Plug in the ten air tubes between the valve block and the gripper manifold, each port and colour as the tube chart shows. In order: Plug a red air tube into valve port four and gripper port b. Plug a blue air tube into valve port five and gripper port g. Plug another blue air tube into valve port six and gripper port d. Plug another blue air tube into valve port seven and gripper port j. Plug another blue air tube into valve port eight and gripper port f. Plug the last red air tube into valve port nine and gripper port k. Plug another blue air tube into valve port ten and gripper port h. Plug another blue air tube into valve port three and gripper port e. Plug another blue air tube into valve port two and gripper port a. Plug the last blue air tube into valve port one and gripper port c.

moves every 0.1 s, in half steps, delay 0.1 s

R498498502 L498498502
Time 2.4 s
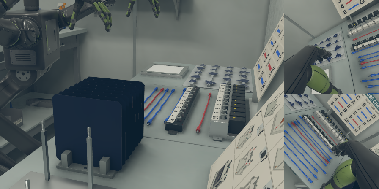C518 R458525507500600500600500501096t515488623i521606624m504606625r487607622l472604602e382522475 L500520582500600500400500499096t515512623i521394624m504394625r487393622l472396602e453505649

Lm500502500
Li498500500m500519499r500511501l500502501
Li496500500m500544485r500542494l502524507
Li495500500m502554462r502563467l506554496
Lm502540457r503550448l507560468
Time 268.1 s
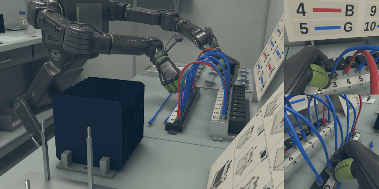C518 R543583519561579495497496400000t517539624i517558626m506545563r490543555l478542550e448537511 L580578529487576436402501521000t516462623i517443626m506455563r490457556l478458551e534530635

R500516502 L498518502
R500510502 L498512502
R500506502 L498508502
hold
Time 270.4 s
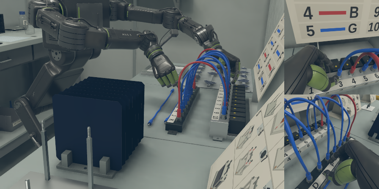C518 R533576520549587494508488401009t515530624i516564625m506544569r490540562l479539556e444529507 L582574536488579440402501520008t515470624i515436626m507457569r490460563l478460555e536526642

R461454490474472537500m500499505r500500502l500500502e487446487 L500448550524504495500m500500502r500500502
R463462476474472537500i500499500m500500502 L486444547528504495500m500500502r500500502l500500502
R462472464472472539500m500500502r500500502 L470452548530502493500m500500502
R462476458472472539500r500500502l500500502 L454460546530502493500m500500502r500500502l500500502
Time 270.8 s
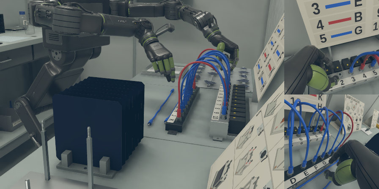C518 R523567513522596481537473411008t515530624i515563625m507543574r490540564l478539558e440519503 L579563548492591459403502523008t514470624i515436625m507457572r490460565l478460558e538515648

R462478454474472537500 L446464549530504493500m500500502
R462478452474472537500 L442466547530504493500m500500502l501500501
R460480454474472539500l501500501e469464489 L440468545530504495500e495454510
R462484454474472539500e472464491 L438478537530502495500e492458498
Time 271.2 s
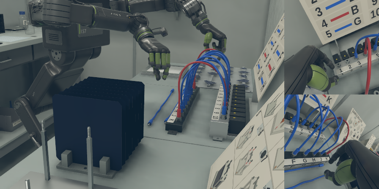C518 R515564503502594466560472425008t515530624i515563625m507543574r490540566l478539559e433511500 L568557558496597477403502525008t514470624i515437625m507457574r490459566l479460559e537505653

R466488454472472537500 L433492529530502493500e491468486
R476504455474470537500 L427508516530504493500e488474469
R484520455474470537500 L422520504530504495500
R494534454472472537500 L422528500530502495500
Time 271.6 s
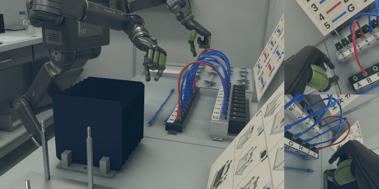C518 R509564492486583446582479446008t515530624i515563625m507543574r490540566l479539560e429508499 L553558563501600498404501527008t514470624i515437625m507457574r490459566l479460559e535499648

R500544456472472537500 L422526500528502493500
R502548460474472537500 L424526502528504493500
R500544462476474533500e514506505 L428524502526504495500
R499534470481480525500 L444518503520502497500
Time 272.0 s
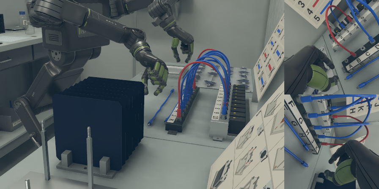C518 R509574482478566428594495467008t515530624i515563625m507543574r490540566l479539560e432510500 L538564563506598518404500530008t514470624i515437625m507457574r490459566l479460559e531498635

R499520482489488515500 L464512504514500497500
R500508494494494508500 L484506503
L496500502502500500500
hold
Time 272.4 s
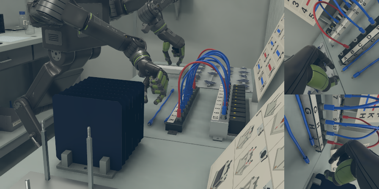C518 R509577479478560423596501473008t515530624i515563625m507543574r490540566l479539560e433510500 L533566564508597525405500530008t514470624i515437625m507457574r490459566l479460559e529499631

hold
L498498502
hold
R498510504
R498532506498498498500
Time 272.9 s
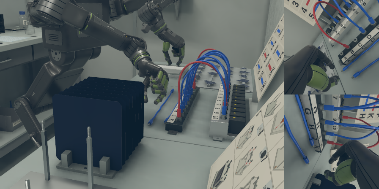C518 R509579479478560423596500473008t515530624i515563625m507543574r490540566l479539560e433511500 L533566564508597525405500530008t514470624i515437625m507457574r490459566l479460559e529499631

R500552506498496498500
R500564506498494498500e510550502
R498556506e504552500 Le500504498
R498538506498498500500e504540502
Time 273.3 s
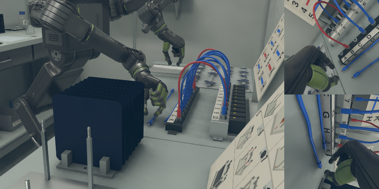C518 R509590480481559422597499475008t515530624i515563625m507543574r490540566l479539560e434520500 L533566564507597525405500530008t514470624i515437625m507457574r490459566l479460559e529499631

R498520502e502520502
R498514502e502510502
R500506502
R500502504
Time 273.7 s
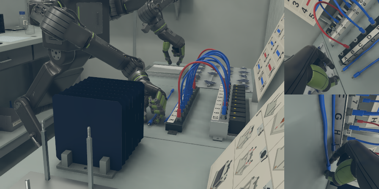C518 R509594480481558421597499476008t514530624i515563625m507543574r490540566l479539560e435523501 L533566564507597525405500530008t514470624i515437625m507457574r490459566l479460559e529498631

Rt501501500
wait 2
Rt501505500i501495500
hold
Rt501505500i501494500
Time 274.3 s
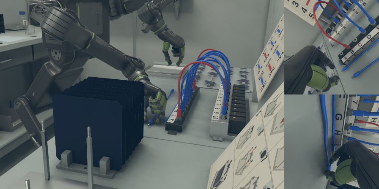C518 R509594480481558421597499476004t514533624i515562626m507543574r490540566l479539560e435523501 L533566564507597525405500530008t514470624i515437625m507457574r490459566l479460559e529498631

Rt501505500i501493500
Rt500505500i501492499
Rt500505500i501491499
Rt501505498i502490497
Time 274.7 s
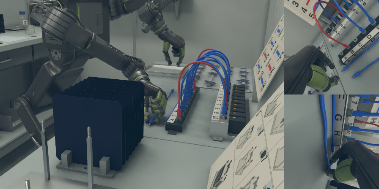C518 R510594480481558421597498476000t514536625i515559627m507543574r490540566l479539560e435523501 L533566564507597525405500530008t514470624i515437625m507457574r490459566l479460559e529498631

Rt502514494i503482493m500500497r500500498l500500498
Rt503522491i505475489r500500497
Rt503523490i505475488m500500497l501500497
Ri505474489m500500497r500500497
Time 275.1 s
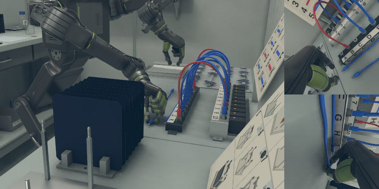C518 R510594480481558421597498476000t515537624i516557626m507544571r490540563l479539558e435523501 L533566564507597525405500530008t514470624i515437625m507457574r490459566l479460559e529498631

Rt503522491m500500497r500500497l501500498
Rm500500497l500500498
Ri505474488m500500497r500500497l500500498
hold
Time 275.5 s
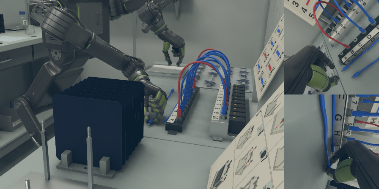C518 R510594480481558421597498476000t515538624i516557626m507544567r491540560l479540554e435523501 L533566564507597525405500530008t514470624i515437625m507457574r490459566l479460559e529498631

Rm500500497r500501497l500500498
R496498502 L498500500
R496492502m500500497l500501498 L498504498
R498474502504500500500m500501498r499501499 L498510496
R500448504508500498500t502515495i503481493m500501498r499501499 L496518492502500498500
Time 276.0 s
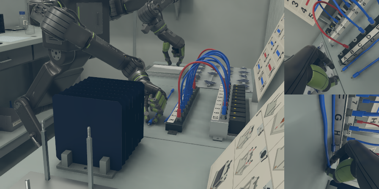C518 R509592480481559422597499476000t515537624i516557626m507544564r490541557l479540552e434522500 L533567563507597525405500530008t514470624i515437625m507457574r490459566l479460559e529499630

R500424510514502497500t501510497i502487496l500501499 L494522490502498498500
R503404512518502497500r500501499e474444491 L493522488502498500500
R505392514522502495500t502512496i503486495l500501499e472438493 L495522488502498500500e489512477
R505388516524502495500t502515495i503483494r500501499e470444495 L495524488
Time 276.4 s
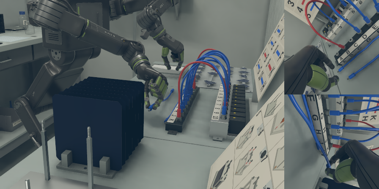C518 R510576482482568428597499475000t515536624i516557627m507545563r490542556l478541551e428511498 L532572560508596527404500529008t514470624i515437625m507457574r490459566l479460559e527503625

R503390514524502495500t502517494i503481493e474448499 L495522488502500498500
R503392514524504495500t502515495i502484494 L495524488
R503410512520502495500t502511496i502487495 L496518490
R502436510514502497500 L498512494500498500500
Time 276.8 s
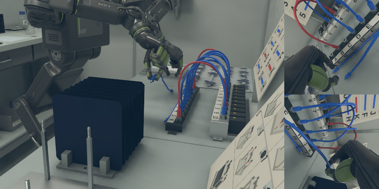C518 R511553485484580442596500473000t515536624i517557627m507545563r490543556l478542551e422501498 L531577557508596528404500528008t514470624i515437625m507457574r490459566l479460559e526506621

R502464506 L498506498
R502484504502500500500i501488496
R500494502 L500500502
hold
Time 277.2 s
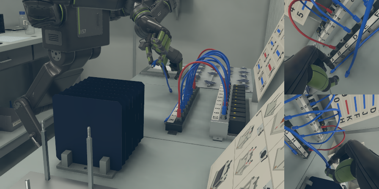C518 R511547486485583446596500473000t515536624i516557626m507545563r490543556l478542551e422500498 L531579556508596528404500528008t514470624i515437625m507457574r490459566l479460559e525506620

hold
hold
hold
L500498506
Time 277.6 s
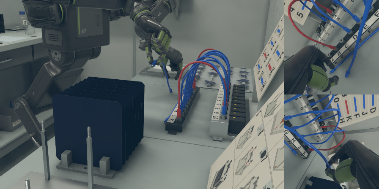C518 R511547486485583446596500473000t515536624i516557626m507545563r490543556l478542551e422500498 L531579556508596528404500528008t514470624i515437625m507457574r490459566l479460559e525506620

hold
hold
hold
hold
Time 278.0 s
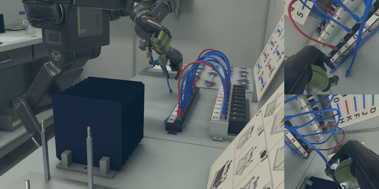C518 R511547486485583446596500473000t515536624i516557626m507545563r490543556l478542551e422500498 L531579557508596528404500528008t514470624i515437625m507457574r490459566l479460559e525506620

hold
hold
hold
hold
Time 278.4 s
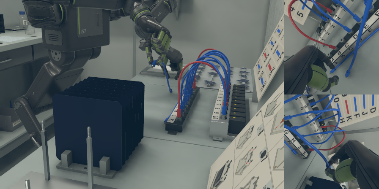C518 R511547486485583446596500473000t515536624i516557626m507545563r490543556l478542551e422500498 L531579557508596528404500528008t514470624i515437625m507457574r490459566l479460559e525506620

L498518500
L496538500500498500500
L494550500
L494550498498498500500
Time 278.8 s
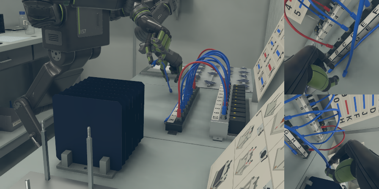C518 R511547486485583446596500473000t515536624i516557626m507545563r490543556l478542551e422500498 L530586556508595529404500527008t514470624i515437625m507457574r490459566l479460559e525511618

L496538500
L500522502
Le496498494
hold
